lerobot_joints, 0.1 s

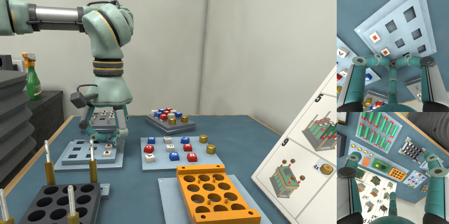R joints 122 53 -90 104 -119 141 91, 419 -293 1076, 0 0 -100, 0 100 0, 142, tips 0 -82 147, 71 41 147, -71 41 147. L joints 93 21 -99 115 -121 98 -115, 405 40 816, 0 0 -100, -100 0 0, 13, tips 0 15 132, 13 -7 133, -13 -7 133. Torso joints 255. Camera 456 -429 1025, 15 95 -28, 99 -15 4
{"right_j1.pos": 122.0, "right_j2.pos": 52.9, "right_j3.pos": -89.9, "right_j4.pos": 104.2, "right_j5.pos": -118.7, "right_j6.pos": 140.9, "right_j7.pos": 91.1, "right_grip.pos": 100, "right_thumb_x.pos": 0.0, "right_thumb_y.pos": -81.8, "right_thumb_z.pos": 146.7, "right_index_x.pos": 70.7, "right_index_y.pos": 40.7, "right_index_z.pos": 146.7, "right_middle_x.pos": -70.7, "right_middle_y.pos": 40.7, "right_middle_z.pos": 146.7, "left_j1.pos": 93.3, "left_j2.pos": 20.6, "left_j3.pos": -99.2, "left_j4.pos": 115.4, "left_j5.pos": -120.7, "left_j6.pos": 97.7, "left_j7.pos": -115.2, "left_grip.pos": 9, "left_thumb_x.pos": 0.0, "left_thumb_y.pos": 15.0, "left_thumb_z.pos": 132.0, "left_index_x.pos": 12.6, "left_index_y.pos": -7.1, "left_index_z.pos": 133.0, "left_middle_x.pos": -12.7, "left_middle_y.pos": -7.1, "left_middle_z.pos": 133.0, "t1.pos": 255.0}

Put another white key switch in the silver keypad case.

{"right_j1.pos": 122.0, "right_j2.pos": 52.9, "right_j3.pos": -89.9, "right_j4.pos": 104.2, "right_j5.pos": -118.7, "right_j6.pos": 141.0, "right_j7.pos": 91.1, "right_grip.pos": 100, "right_thumb_x.pos": 0.0, "right_thumb_y.pos": -81.8, "right_thumb_z.pos": 146.7, "right_index_x.pos": 70.7, "right_index_y.pos": 40.7, "right_index_z.pos": 146.8, "right_middle_x.pos": -70.7, "right_middle_y.pos": 40.7, "right_middle_z.pos": 146.8, "left_j1.pos": 95.1, "left_j2.pos": 21.0, "left_j3.pos": -98.2, "left_j4.pos": 115.9, "left_j5.pos": -119.0, "left_j6.pos": 98.7, "left_j7.pos": -115.8, "left_grip.pos": 0, "left_thumb_x.pos": 0.0, "left_thumb_y.pos": 9.3, "left_thumb_z.pos": 128.4, "left_index_x.pos": 3.6, "left_index_y.pos": -2.8, "left_index_z.pos": 126.3, "left_middle_x.pos": -3.7, "left_middle_y.pos": -2.8, "left_middle_z.pos": 126.3, "t1.pos": 255.0}
